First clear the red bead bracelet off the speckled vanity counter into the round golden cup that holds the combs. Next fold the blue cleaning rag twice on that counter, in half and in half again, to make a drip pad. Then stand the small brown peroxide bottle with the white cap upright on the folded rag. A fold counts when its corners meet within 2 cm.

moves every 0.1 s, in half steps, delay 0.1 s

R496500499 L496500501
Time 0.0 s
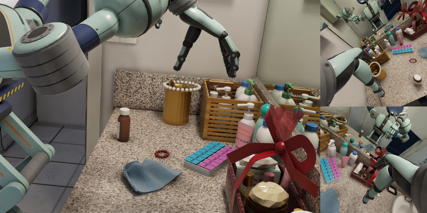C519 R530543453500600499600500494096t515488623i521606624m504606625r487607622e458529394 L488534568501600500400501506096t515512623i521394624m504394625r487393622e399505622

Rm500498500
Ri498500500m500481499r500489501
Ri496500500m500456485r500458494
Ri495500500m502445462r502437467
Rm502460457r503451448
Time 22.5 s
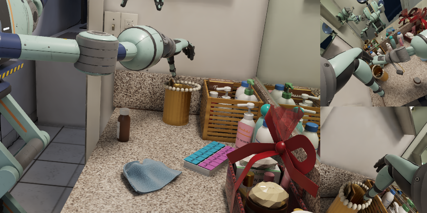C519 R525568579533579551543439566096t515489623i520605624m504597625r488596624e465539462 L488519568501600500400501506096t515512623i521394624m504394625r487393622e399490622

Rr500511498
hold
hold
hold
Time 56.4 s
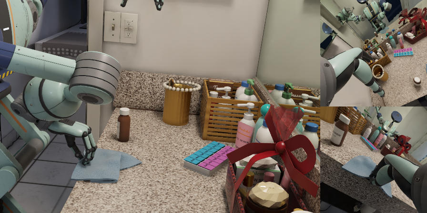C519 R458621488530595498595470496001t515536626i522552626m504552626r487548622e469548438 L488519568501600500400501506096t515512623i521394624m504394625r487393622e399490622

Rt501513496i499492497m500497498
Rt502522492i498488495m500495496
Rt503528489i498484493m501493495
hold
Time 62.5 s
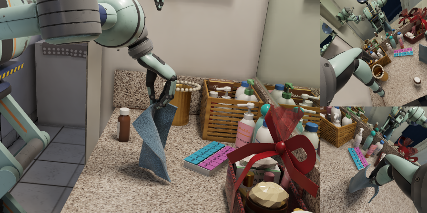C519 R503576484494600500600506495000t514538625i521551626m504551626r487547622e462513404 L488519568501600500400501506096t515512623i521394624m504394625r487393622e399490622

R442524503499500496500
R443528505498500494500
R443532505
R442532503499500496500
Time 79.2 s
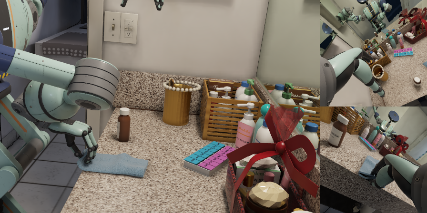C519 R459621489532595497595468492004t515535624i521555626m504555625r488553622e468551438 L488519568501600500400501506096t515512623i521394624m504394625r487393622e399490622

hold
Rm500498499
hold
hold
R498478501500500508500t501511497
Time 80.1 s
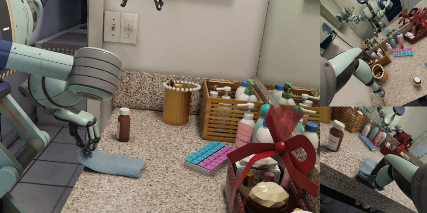C519 R460611489517599498598483491003t515536624i521555626m504553624r488549622e469541429 L488519568501600500400501506096t515512623i521394624m504394625r487393622e399490622

R541458498504500534500t500508498
R553468496504500534500
R559476495504500534500t500507498e485480423
R561484494505500536500t500506498i499495498m500499500r500499499
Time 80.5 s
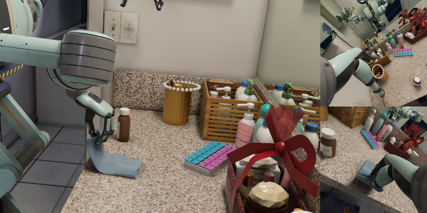C519 R471604488490600501599510490003t515535625i522553626m504552625r488548622e467532413 L488519568501600500400501506096t515512623i521394624m504394625r487393622e399490622

R561492494504500534500t500505499
R561504494505500532500t500505499i499496499
R559512495505500530500t500504499
R555520496502500529500i500496499
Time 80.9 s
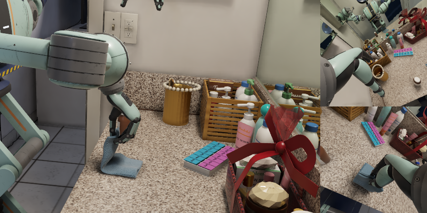C519 R484605487465594503593535491004t515533625i521553626m504552625r488547621e465533406 L488519568501600500400501506096t515512623i521394624m504394625r487393622e399489622

R549522496502500527500
R535524498503500522500
R527524498503500516500
R520524498502500514500
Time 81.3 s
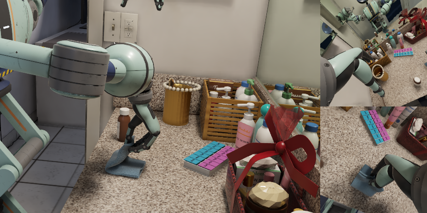C519 R493610486449586505585551492004t515533625i521553626m504552625r488547621e466537408 L488519568501600500400501506096t515512623i521394624m504394625r487393622e399489622

R516526497502500514500
R516526497502500512500
R516524499502500512500
R508514500
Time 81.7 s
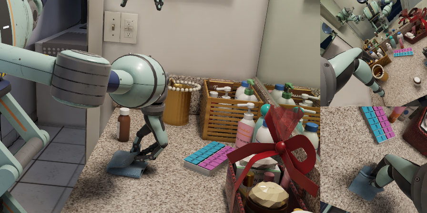C519 R497616486440580506579560493004t515533625i521552626m504552625r488547621e466542412 L488519568501600500400501506096t515512623i521394624m504394625r487393622e399489622

Ri500498499
hold
Rt500504499
R498498501500500500500m500501500
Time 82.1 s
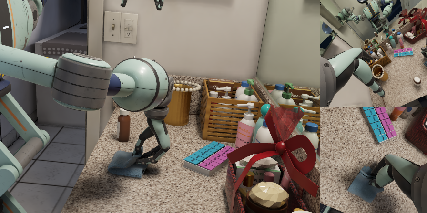C519 R497616486439579506579561493004t515533625i522553626m504552625r488547621e466543412 L488519568501600500400501506096t515512623i521394624m504394625r487393622e399489622

R500498500t500502500i499501500m500504501r500504501
R504498499t500498500i500507500m500509501r500511501
R506498498t500495499i500512499m500512500r500515501
R506500500r500510499
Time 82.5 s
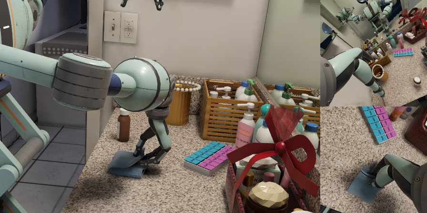C519 R498616486439579506579561493013t515531625i521559626m504560625r488557622e467543412 L488519568501600500400501506096t515512623i521394624m504394625r487393622e399489622

R504500501r500508499
R506498498
R510496497
R514496498
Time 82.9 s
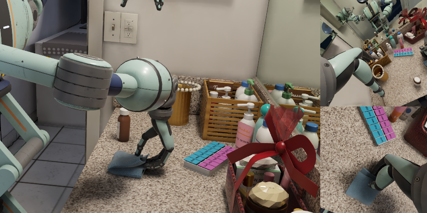C519 R500616485439579506579561493022t515528624i521566625m504565625r487565621e467543413 L488519568501600500400501506096t515512623i521394624m504394625r487393622e399489622

R518494499
R520490498
R516478499
R510464499t500498500i500502500m500503500r500503500
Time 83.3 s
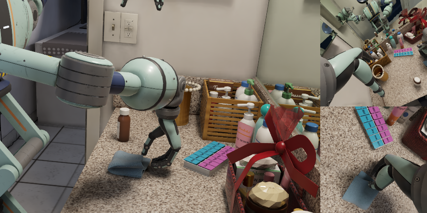C519 R505614485439579506579561493022t515528624i521566625m504565625r487565621e467542415 L488519568501600500400501506096t515512623i521394624m504394625r487393622e399489622

R504456501498500494500t500494500i500505500m500506500r500506500
R499450502498498488500t500491500i500509500m500509500r500509500
R490442507498496471500t500489500i500510500m500510500r500510500
R483440512496496459500t500489500i500511500m500511500r500511500
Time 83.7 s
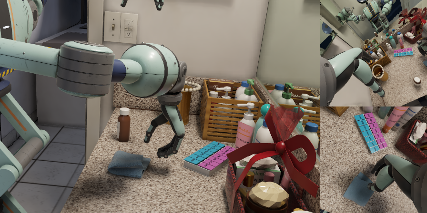C519 R506604486449586504585552493040t515520624i521574625m504574625r487575621e467535413 L489519568501600500400501506096t515512623i521394624m504394625r487393622e399489622

R481448512497496461500t500490500i500510500m500510500r500510500
R484460509499496469500
R491480505499498484500
R496494501
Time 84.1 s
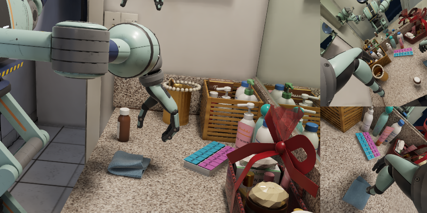C519 R504595488470595502595530495059t515510624i522584625m504584625r487584621e466527409 L488519568501600500400501506096t515512623i521394624m504394625r487393622e399489622

hold
hold
R478512509497500484500
R457526515496500468500
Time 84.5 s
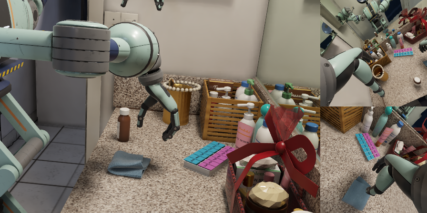C519 R503597488474597501596526495059t515510624i522584625m504584625r487585621e466527410 L489519568501600500400501506096t515512623i521394624m504394625r487393622e399489622

R440538522497500457500
R433546527497500449500
R435546528497500449500
R440544524497500455500
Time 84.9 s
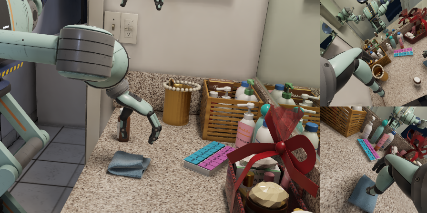C519 R491606494510599499599490495059t515510624i522584625m504584625r487585621e468532417 L488519568501600500400501506096t515512623i521394624m504394625r487393622e399489622

R463536515500500471500
R484530509500500485500
R499524502
R506520498
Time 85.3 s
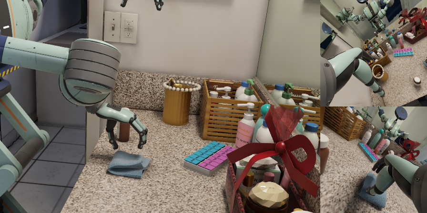C519 R488613496525597499597475495059t515510624i522584625m504584625r487585621e469539425 L488519568501600500400501506096t515512623i521394624m504394625r487393622e399489622

R508514498
R508510498
R510506497
R510504497
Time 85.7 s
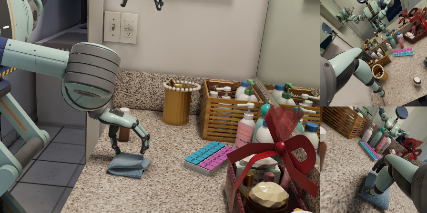C519 R490616495524597499597476495059t515510624i522584625m504584625r487585621e469540424 L488519568501600500400501506096t515512623i521394624m504394625r487393622e399489622

R509502495
R509500495
hold
Rt500499500
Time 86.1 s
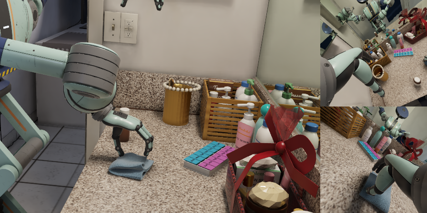C519 R492616495524597499597476495059t515510624i522584625m504584625r487585621e469540423 L488519568501600500400501506096t515512623i521394624m504394625r487393622e399489622

hold
hold
R498484501
R498468501
R499458498500500508500
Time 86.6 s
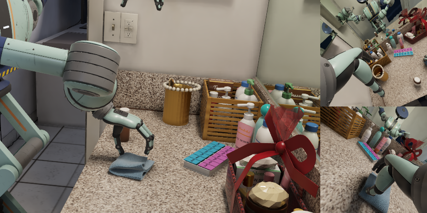C519 R492612495523597499597477495060t515509624i522584625m504584625r487585621e469538422 L488519568501600500400501506096t515512623i521394624m504394625r487393622e399489622

R503452495501500518500
R508438491500500529500
R509428489502500535500
R508436491503500530500
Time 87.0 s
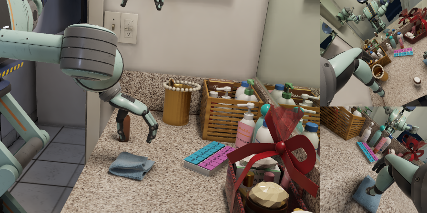C519 R494600493505600500600495494060t515509624i522584625m504584625r487585621e468527415 L488519568501600500400501506096t515512623i521394624m504394625r487393622e399489622

R505454494501498523500
R501476498500498513500
R500492500501500504500
hold
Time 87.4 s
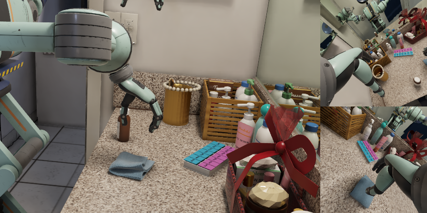C519 R494594492494600500600506495060t515509624i522584625m504584625r487585621e467523412 L488519568501600500400501506096t515512623i521394624m504394625r487393622e399489622

hold
R487490521499494498500
R475480543499488496500
R465470565500480494500
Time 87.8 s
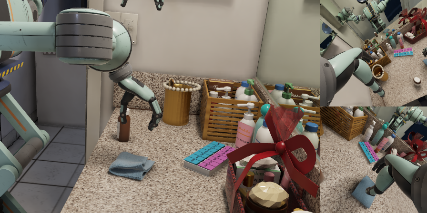C519 R492592496495600500600505500060t515509624i522584625m504584625r487585621e467522416 L488519568501600500400501506096t515512623i521394624m504394625r487393622e399489622

R460464581502476491500
R459470592500472492500
R462480595501470496500
R468492595501472498500
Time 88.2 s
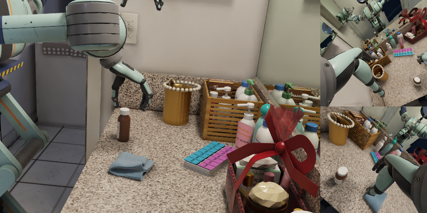C519 R484586516500600500598500521060t515509624i522584625m504584625r487585621e469519430 L488519568501600500400501506096t515512623i521394624m504394625r487393622e399489622

R473502592501474498500e503534560
R477504576500478500500e504556547
R485504553500484500500e502552529
R491500526e502534512
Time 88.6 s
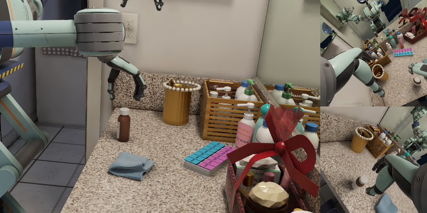C519 R480587533500600500593500537060t515509624i522584625m504584625r487585621e469526443 L488519568501600500400501506096t515512623i521394624m504394625r487393622e399490622

R494500508502496499500e501516498
Re502508491
hold
hold
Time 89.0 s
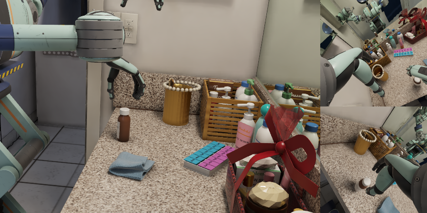C519 R480587534501600500593499538060t515509624i522584625m504584625r487585621e469528443 L488519568501600500400501506096t515512623i521394624m504394625r487393622e399490622

R498518501e502536493
R498536501e502560493 Le517490488
R498542501e500568494
R500536500e498564492
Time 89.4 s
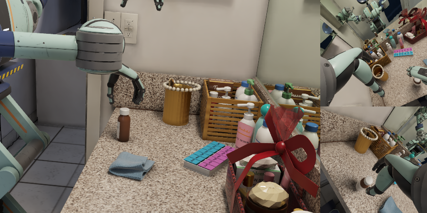C519 R480593534500600500593499538060t515509624i522584625m504584625r487585621e469537443 L488519568501600500400501506096t515512623i521394624m504394625r487393622e399490622

R498536499e495566491
R496530499e493562492
R496516501e494540495
Re498514494
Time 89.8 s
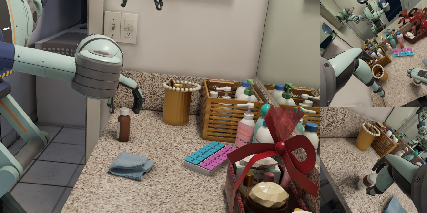C519 R480600534500600500593499538060t515509624i522584625m504584625r487585621e468548442 L488519568501600500400501506096t515512623i521394624m504394625r487393622e399490622

hold
hold
Rt500504500i499496500m500497500r500496500
Rt500506500i499494500m500495500r500495500
Rm500495500r500495500
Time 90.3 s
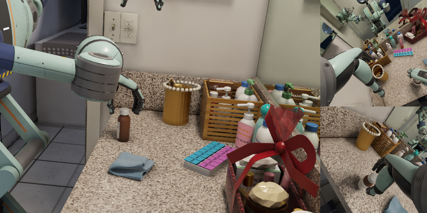C519 R480600534501600501593499538054t515512624i521581625m504582625r487581621e468548442 L488519568501600500400501506096t515512623i521394624m504394625r487393622e399490622

Rt500505500i500495500m500495500r500495500
Rt500504500i500495500m500495500r500495500
Rt500504500i500495500m500495500r500495500
Rt500504500i500496500m500495500r500495500
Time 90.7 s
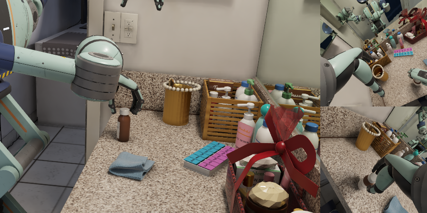C519 R480600534501600501593499538044t515517624i521575625m504576625r487576622e468548442 L488519568501600500400501506096t515512623i521394624m504394625r487393622e399490622

Rt500504500i500496500m500495500r500495500
Rt500504500i500496500m500495500r500495500
Rt500504500i500496500m500495500r500495500
Rt500504500i500496500m500495500r500495500
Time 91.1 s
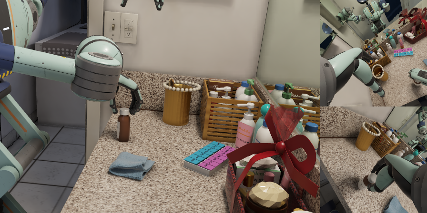C519 R480600534501600501593499538034t515522624i521570625m504570625r487570622e468548442 L488519568501600500400501506096t515512623i521394624m504394625r487393622e399490622

Rt500504500i500496500m500495500r500495500
Rt500504500i500496500m500495500r500495500
Rt500501500i500499500m500499500
Rt500507498i500497499m500499499
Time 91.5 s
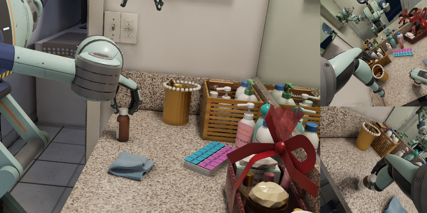C519 R480599534501600501593499538027t515524625i521567625m504565626r487563622e468548442 L488519568501600500400501506096t515512623i521394624m504394625r487393622e399490622

Rt501513497i500495498m500498498
Rt501514496i500493498m500496498
Rt501513497i500492498m500495498r500499500
hold
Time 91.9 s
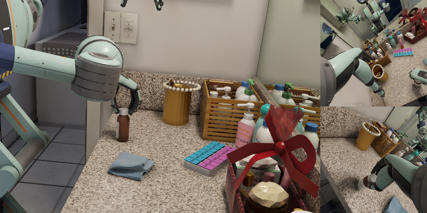C519 R480600534501600500593499538025t516527624i521567625m504566625r488562621e468548442 L488519568501600500400501506096t515512623i521394624m504394625r487393622e399490622

Rm501494498
hold
R498486499
R498462499
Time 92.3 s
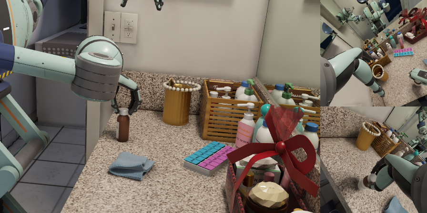C519 R480599534501600500593499538025t516526624i521567625m504566625r488562621e468547442 L488519568501600500400501506096t515512623i521394624m504394625r487393622e399490622

R499440496
R498428488
R504436465
R511456432
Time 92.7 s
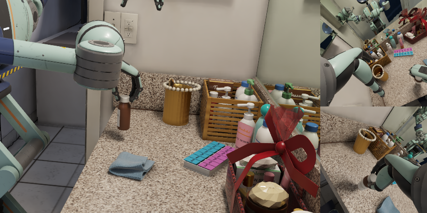C519 R481585530501600501593499538025t516526624i521567625m504566625r488562621e470539439 L488519568501600500400501506096t515512623i521394624m504394625r487393622e399490622

R518476407e499500400
R521486397e492506390
R521492396e483508390
R519492398
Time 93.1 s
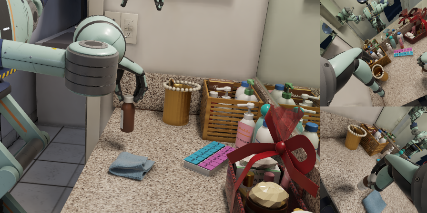C519 R486582508501600501593499538025t516526624i521567625m504566625r488562621e468538416 L489519568501600500400501506096t515512623i521394624m504394625r487393622e399490622

R515498406
R509510420
R504520436
R500528452
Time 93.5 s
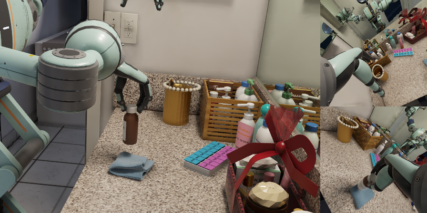C519 R489584490501600501593499538025t516526624i521567625m504566625r488562621e461540397 L488519568501600500400501506096t515512623i521394624m504394625r487393622e399490622

R497522470
hold
R496500499
hold
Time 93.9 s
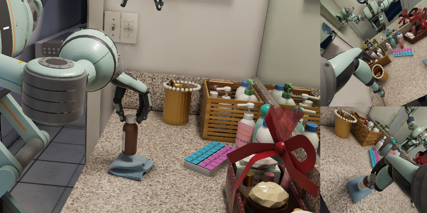C519 R489587486501600500593499538025t516526624i521567625m504566625r488562621e459542393 L488519568501600500400501506096t515512623i521394624m504394625r487393622e399490622

hold
hold
R500512500
R504526501
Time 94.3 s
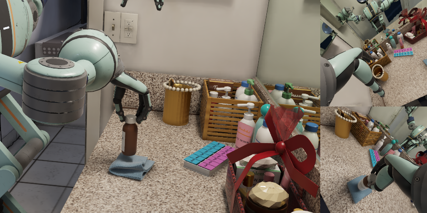C519 R489589486501600500593499538025t516526624i521567625m504566625r488562621e459542393 L488519568501600500400501506096t515512623i521394624m504394625r487393622e399490622

R502526499
R500516500
R498514501
R496512501
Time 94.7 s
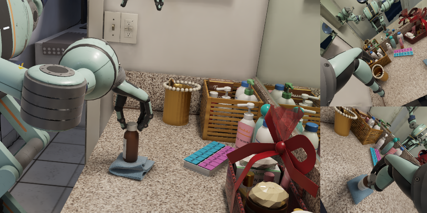C519 R490594486500600500593499538025t516526624i521567625m504566625r488562621e459545393 L488519568501600500400501506096t515512623i521394624m504394625r487393622e399490622

R496506501
hold
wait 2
R498500501t500506499i500496499m500497499
Rt500499500i500499500m500499500
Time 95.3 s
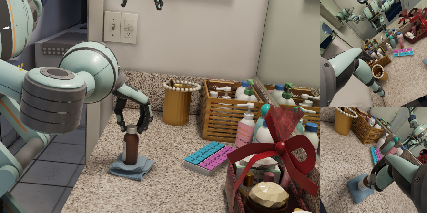C519 R490595486501600500593499538025t516526624i521567625m504566625r488562621e459546393 L488519568501600500400501506096t515512623i521394624m504394625r487393622e399490622

Ri500501500m500501500r500501500
hold
Rt500500499i500502500m500502500r500502500
Rt500499500r500502500
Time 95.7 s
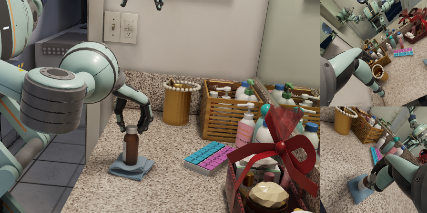C519 R490595486501600500593499538029t515524624i521568625m504568625r488563621e459546393 L488519568501600500400501506096t515512623i521394624m504394625r487393622e399490622

Rt500495500i500505500m500505500r500506500
Rt500492501i500508500m500509500r500510500
Rt500490500i500511500m500512500r500516500
R496496499t500492500i500509500m500510500r500514500
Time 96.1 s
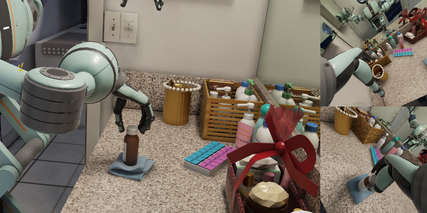C519 R490595486501600500593499538045t515517624i521577625m504577625r487574622e459546393 L488519568501600500400501506096t515512623i521394624m504394625r487393622e399490622

R496482499t500495500
R496462501
R496444501
R491432498
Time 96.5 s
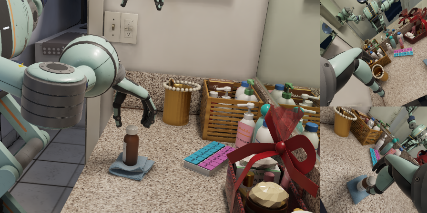C519 R490587486501600500593499538056t515512624i521582625m504582625r487582622e459542393 L488519568501600500400501506096t515512623i521394624m504394625r487393622e399490622

R484426494t500496500i500504500m500504500r500504500
R478422490t500493500i500507500m500507500r500507500
R473424485t500490500i500510500m500510500r500510500
R468430485t500489500i500511500m500510500r500511500
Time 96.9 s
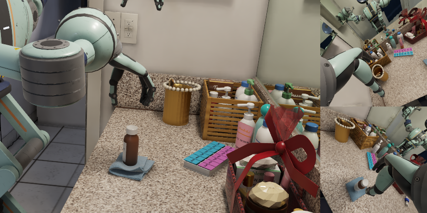C519 R485569483501600500593499538073t515503624i521591625m504591625r487591622e459532391 L488519568501600500400501506096t515512623i521394624m504394625r487393622e399490622

R473446487t500489500i499509500m500511500r500510500
R481462491t500489499i499509500m500511500r500511500
R488480495t500490499i500506500m500510500r500510500
Ri500505499
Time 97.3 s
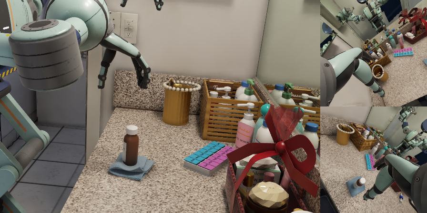C519 R482562481501600500593499538096t515491624i521602625m504603625r487604622e457526390 L488519568501600500400501506096t515512623i521394624m504394625r487393622e399490622

Ri500504499
hold
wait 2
R497498503
hold
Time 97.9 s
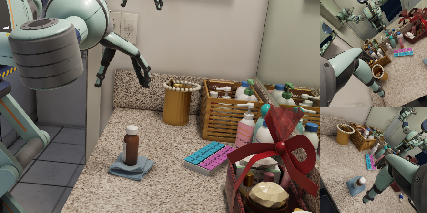C519 R482563481501600500593499538096t515488623i521606624m504606625r487607622e458526390 L488519568501600500400501506096t515512623i521394624m504394625r487393622e399490622

hold
hold
hold
hold
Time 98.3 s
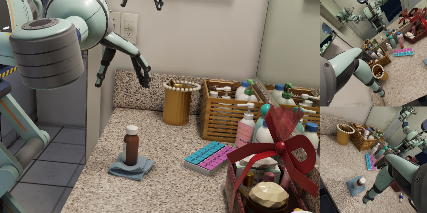C519 R482562481501600500593499538096t515488623i521606624m504606625r487607622e458526390 L488519568501600500400501506096t515512623i521394624m504394625r487393622e399490622

hold
hold
hold
hold
